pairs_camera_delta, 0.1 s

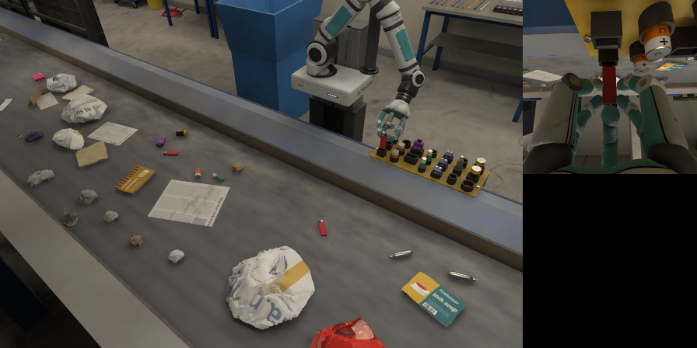R 509 -160 1550, -44 90 1, 4 3 -100, 30, tips 0 -31 147, 29 -9 147, 12 13 149, 13 -17 93, -17 -7 149. Base. Camera 1189, -8 -74 -66

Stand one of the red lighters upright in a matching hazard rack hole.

position x=+1 y=+3 z=+3 rotation rx=-0.9 ry=-0.3 rz=+0.6 grip=-15 thumb thumb_x=+0 thumb_y=+0 thumb_z=+0 index index_x=+0 index_y=+0 index_z=+0 middle middle_x=-8 middle_y=-7 middle_z=-4 ring ring_x=+0 ring_y=+0 ring_z=+0 little little_x=+9 little_y=+5 little_z=-5 | base forward=+0 left=+0 turn_left=+0.0
